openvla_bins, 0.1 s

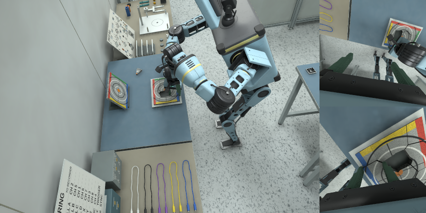R 98 -84 1608, 15 57 81, -97 -9 24, 55. L 93 -130 1301, 16 57 80, -7 -81 59, 110. Base. Camera 2158, -15 -57 -80

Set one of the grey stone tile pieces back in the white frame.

128 128 128 128 128 128 157 128 128 128 128 128 128 255 128 128 128
